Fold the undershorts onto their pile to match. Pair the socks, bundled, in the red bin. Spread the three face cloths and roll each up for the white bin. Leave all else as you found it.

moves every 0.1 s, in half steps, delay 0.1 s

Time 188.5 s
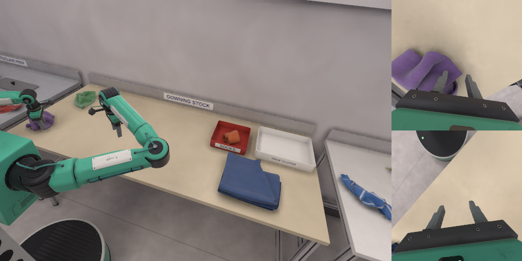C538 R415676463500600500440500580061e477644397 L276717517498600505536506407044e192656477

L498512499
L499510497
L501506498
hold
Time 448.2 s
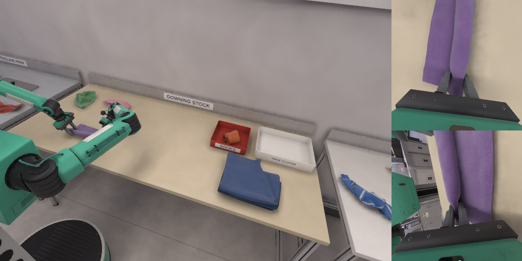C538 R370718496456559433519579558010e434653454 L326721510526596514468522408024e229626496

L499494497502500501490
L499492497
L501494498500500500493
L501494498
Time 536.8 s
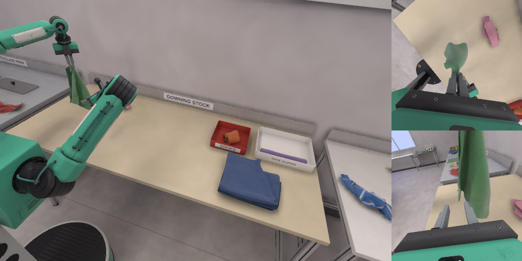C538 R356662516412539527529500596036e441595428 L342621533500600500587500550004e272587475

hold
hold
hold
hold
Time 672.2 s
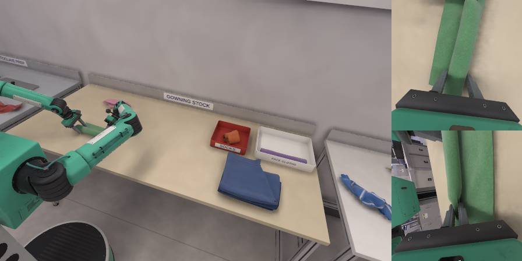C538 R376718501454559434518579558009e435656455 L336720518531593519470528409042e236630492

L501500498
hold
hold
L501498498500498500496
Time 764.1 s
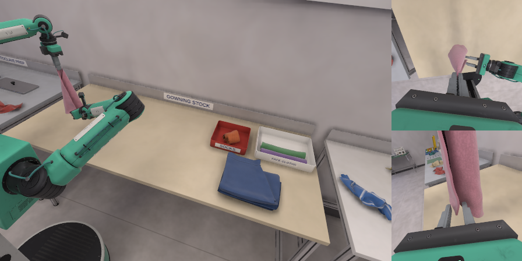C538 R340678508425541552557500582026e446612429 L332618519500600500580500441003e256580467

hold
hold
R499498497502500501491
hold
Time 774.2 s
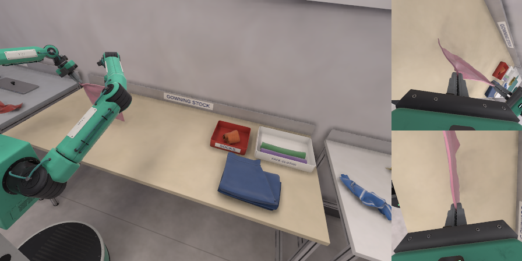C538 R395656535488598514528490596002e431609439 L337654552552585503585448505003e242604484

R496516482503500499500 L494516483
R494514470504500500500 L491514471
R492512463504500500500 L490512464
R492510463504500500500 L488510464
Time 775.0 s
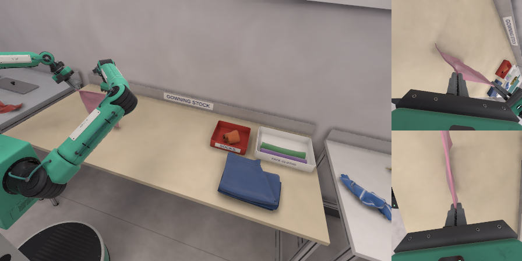C538 R392662525491598519527484595002e439606431 L334660542553585504585447505003e232603481

R489506460507500498500 L489506460499500497500e469514497
R489510462507500498500 L487512461
R490512464510500497500 L489512460501500498500
R490514464510500497500 L489516462500500496500
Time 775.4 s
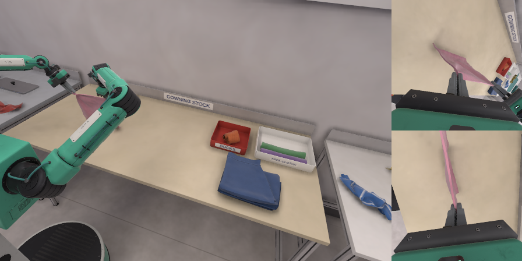C538 R390664517492597524528479594002e444604425 L331662534554584503584446505003e225604479

R490518462510500497500e513490477 L490518462
R490522462510500497500 L490522464
R490520464511500498500 L490524462501500498500
R492526465510500497500 L490526462e475518497
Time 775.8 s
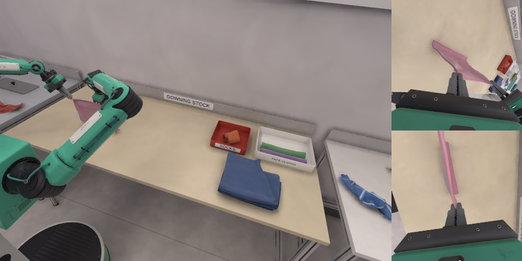C538 R388668510495595531527471592002e447602419 L329667526556583503583444505003e220605476

R492528465510498497500 L490528464501500498500e474528501
R491530467510500497500 L489532466e476526502
R491534467510500497500 L490536464499500497500
R491538467510500497500 L490538464e480524501
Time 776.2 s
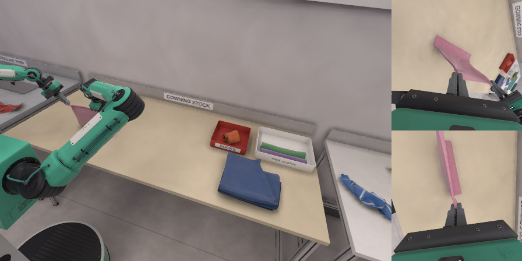C538 R386674503496593538526464590002e450601416 L327673519557582504582443505003e214609475

R492540465510500497500 L490540464501500498500e480532503
R491540467510500497500 L491540467e482530504
R491540467510500497500 L491542467501500498500e483534506
R491542467510500497500 L491544467e481536506
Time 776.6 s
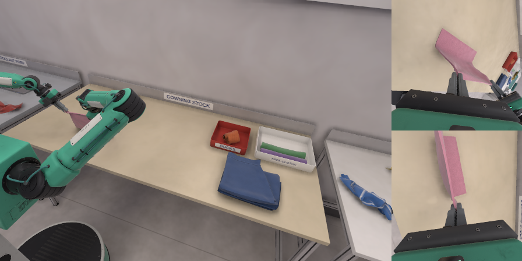C538 R384683496498590544525458587002e451601414 L325682512558582504581442505003e209614475

R491544467510500497500 L489546466499500497500e483532505
R491546467510500497500 L489548466e482538504
R491548467510500497500e518544520 L490550464501500498500e483538505
R493548467510500497500e522554521 L491550467e485538505
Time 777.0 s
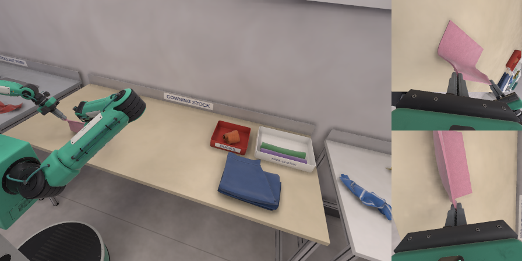C538 R382693490500586550524451584002e451603416 L323692505559581503581441505003e205621476

R495546468510500497500 L493548467501500498500e485542505
R492544469510500497500 L491546467e486540503
R490540471510500497500 L490542469501500496500e487538501
R491538471507500498500 L491540471e487540501
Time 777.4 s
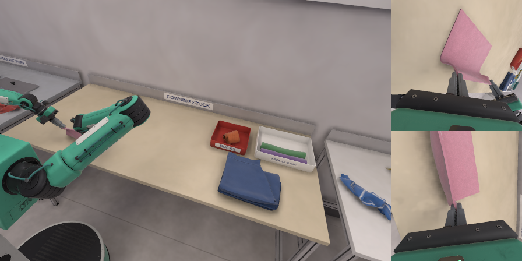C538 R380703483502583556523445580002e453612420 L321703498560580504580440505003e202629476

R493534472507500498500 L493538472e490532503
R495532473 L493534474500498500500
R495530475505500498500 L493532474
R494530476507500498500e506548517 L493532474e495526502
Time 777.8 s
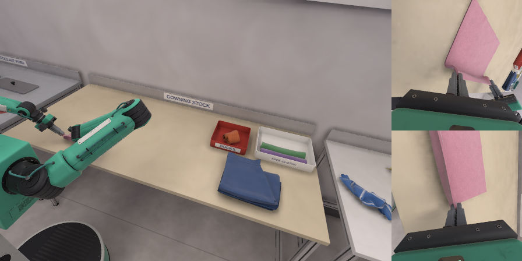C538 R378712477503580560522441578002e453620426 L319712492561579504579439505003e199636476

R494528476507500498500e514562514 L495530475e491536501
R496524477505500498500e510554512 L494526476e494532500
R497520480505500498500e501536513 L494522481
R496512488504500500500e498518510 L497512486
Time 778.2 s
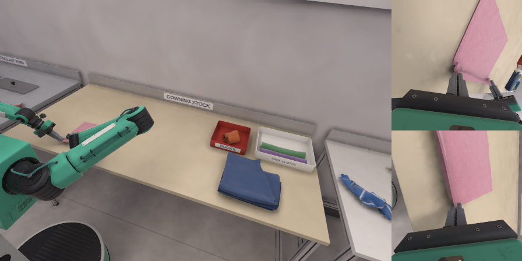C538 R377717473504578563522438576002e455629428 L318718487560580504579439505003e198641476

L498504493
R501500498
hold
hold
hold
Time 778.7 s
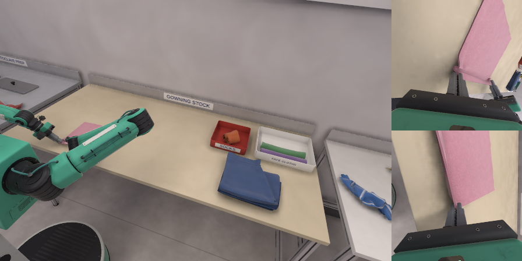C538 R376719471504577564522437575002e455631429 L317720486561580504579439505003e197642476

R503498499
hold
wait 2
R497498484496500500500 L497500486
R495498475493500502500 L492500476
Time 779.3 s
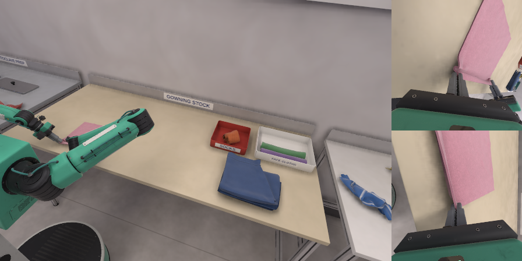C538 R377719472504577564522437575002e455631429 L317720486561580504579439505003e197642476

R493498472490500503500 L491498471
R496500477490500503500 L494498476
R497500484490500503500 L495498483
R498498489490500503510 L498498489500500500510
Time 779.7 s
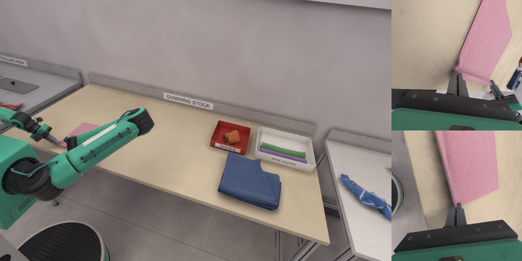C538 R375719467503581559523442579002e456630428 L316720481561579504579439505003e195644474

R500496496493500502508 L503496492500500500507
R501494503497500501513 L506494496500500500517
R502494507 L510492497
R503494503497500501500 L507492498500500500518
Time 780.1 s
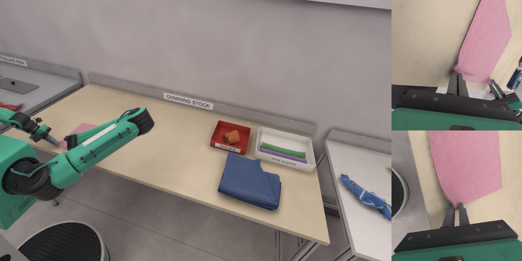C538 R375718466501584555523447581012e456629427 L316719480561579504579439505003e195644474

R498496489489500502500e498482495 L492494497
R493498472479500505500e499476491 L476494495
R489498462474500507500e502478488 L465496496
R489496460471500509500 L463494495501504503503
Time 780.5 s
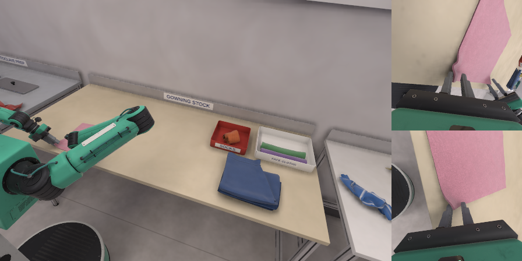C538 R375718464500588548525454585022e456626426 L314718479561579504579439505021e193644472

R492488469474500507503 L472484496501524509500
R495480479478500507504 L482472497503546516500
R497474486483500506500 L489464496503558520500
R498472489483500505500 L491460495503560520503
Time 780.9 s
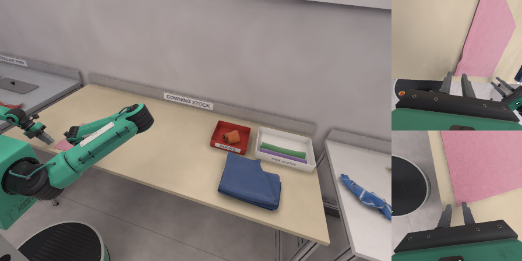C538 R373716458495595530527472592026e457621422 L308715479556583495582444491024e190642468

R498474493488500504500 L496464499506556519500
R499478497492500504500e500484489 L500474500509550516500
R503482503495500502500 L508480501512546513500
R504484506496500500503 L513482500512546513500
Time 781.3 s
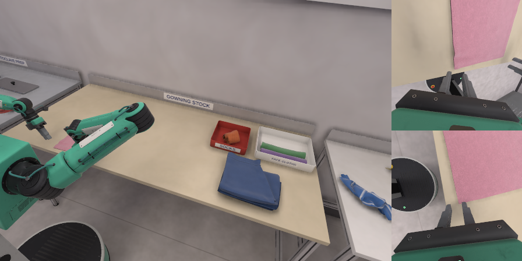C538 R372710457491597522528482594026e457618419 L307708479539590479578456455027e197636474

R504486508494500500500 L515484499512546513500
R503488510495500502504 L520486499512546513503
R503490510495500502500 L520492497512546513500
R503494510495500502500 L521494495513546511500e565474531
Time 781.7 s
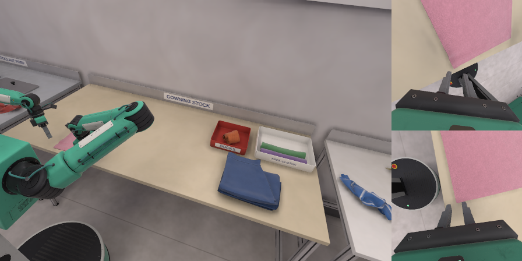C538 R373708459491598518528486595026e458616418 L310705480523595477561468428030e208631481

R500496513499498504500 L525498496518546503500
R495498513502494507500 L529500496525546490500
R488500515503492510500 L533504493527544484500
R481500516504494512500 L537508492530544483500
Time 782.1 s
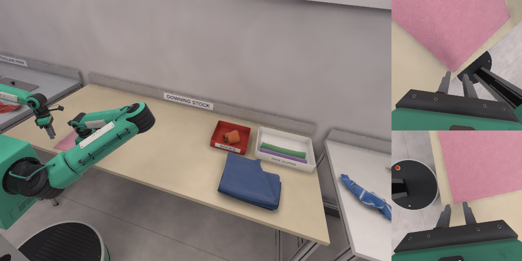C538 R373707462487598516526488596030e459618418 L316705479514598484533480408030e218627486

R477502517504494512500 L541512492530544483500
R476504519503494510503 L544512491528544483503e525506513
R471506521503492510500 L547516488528544483500e530506516
R472506519503494510500 L546518485525542484500e530508516
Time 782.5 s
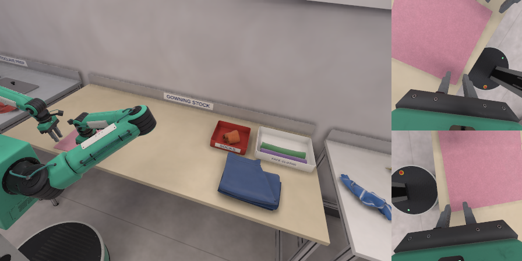C538 R369708466479596517523488597030e459621419 L324707478523597499499499400030e223628489

R481504512502496507500 L529510490517526489500
hold
R499498497
L499498497
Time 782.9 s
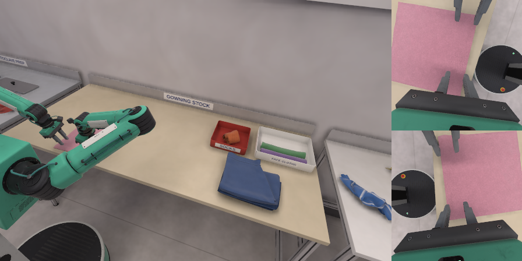C538 R365709469474595517520488597033e458624422 L331710476531595506480512403033e227629491

hold
hold
hold
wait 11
R493514491500502500500 L492514493500502500500
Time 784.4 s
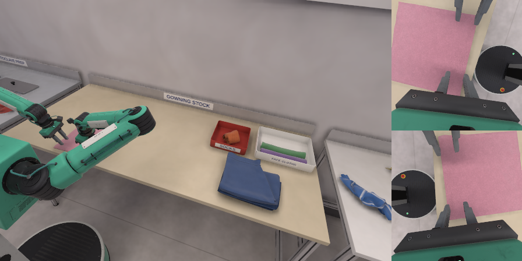C538 R365709469473595517520488597033e458624422 L331710476531595505480512403033e227629491

R488528485 L485528490
R487532482500502500500e489512519 L483534489500504500500
R488528485500504500500e489508517 L486530491
R492526488e493508514 L490526492500504500500
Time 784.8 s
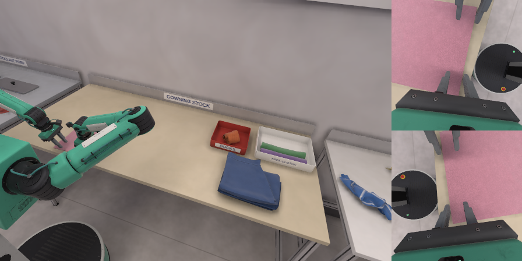C538 R363714466474595517522488597033e457625424 L328715474532595505478512403033e225632491

R495524492500502500500e495516513 L494522493
R498520495e497512509 L497520497
R499518497e497510508 L501518498
R500514500e500514506 L501514498
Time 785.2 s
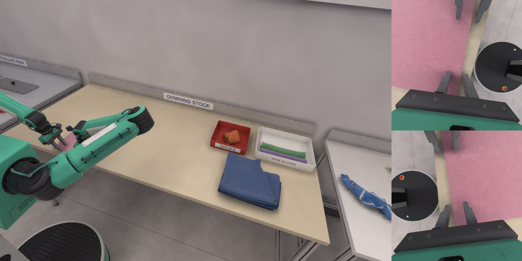C538 R362720465474595518523488597033e455628427 L327721474532595504477512403033e225636492

R501510498500500500492e498510506 L501510498500500500493
R501504498503500499500 L500504500503500499500
R501502503504500500491 L500504504504500500489
R500502504504500500500 L502504505504500500500
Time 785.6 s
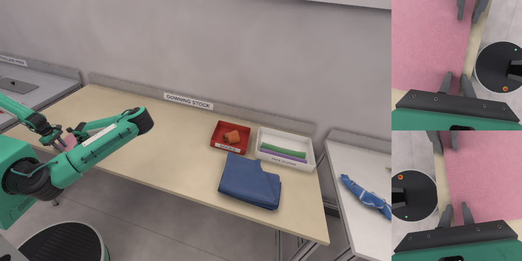C538 R362721465474595519523487596019e455629428 L327722473532595505477513404019e225636492

R502500507504502500493 L502504507504500500493
R503500510505502498500 L503504510505500498500
R502500507505500498495 L503502510505500498495
R500500506 L502502511507498498500
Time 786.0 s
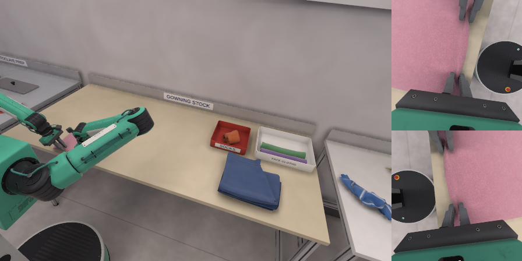C538 R362721466475594522523484596006e455629428 L327722475532594507476515404006e225637492

R500500504504500500495 L502502507507498498495
R500500504504500500500 L501502503
R502500501504500500500 L501502503504500500500
R502500501
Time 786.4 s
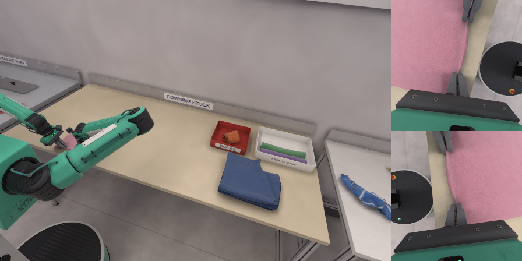C538 R362721468476594525523481595003e455629428 L327722476533594510477519404003e225637492

hold
hold
hold
R500490500490500503500 L501494503490500503500
R500482500479500505500 L501484503479500505500
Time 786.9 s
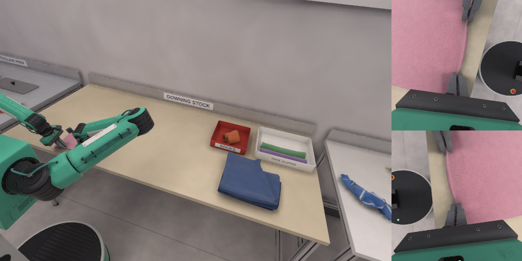C538 R362721468476594525523480595003e455629428 L327722476533594511477519405003e226637492

R499480502475500505500 L500480500475500505500
R499480502473500505500 L499480502475500505500
R500482504469500508500 L500482504469500508500e504498501
R502486507467500509500 L502484507467500509500e507506505
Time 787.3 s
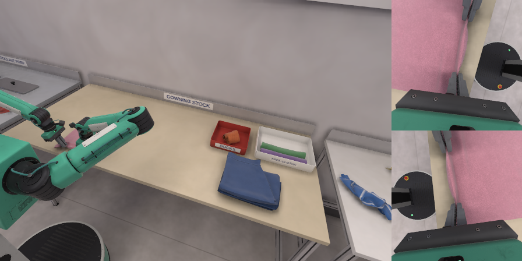C538 R363717469472596507524500597003e455629428 L328718477529595493477500403003e225635492

R504488512465500508500 L505484510465500508500e508516507
R503488514465498508500 L504486512465500508500e514522509
R503488514465498508500 L503488514463502508500e521526512
R503490514465500508500 L503492514465502508500
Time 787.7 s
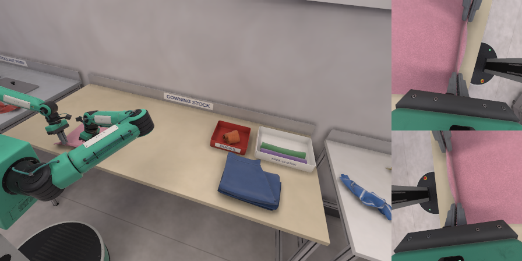C538 R363715471466593485523523594003e455633430 L328716480524593472478477405003e226637493

R503494516469500508500 L503494514467500507500
R503496516472500507500 L503496514472500507500
R505500515474500507500 L503500514474500507500
R505502515474500507500e478526526 L505502515474500507500
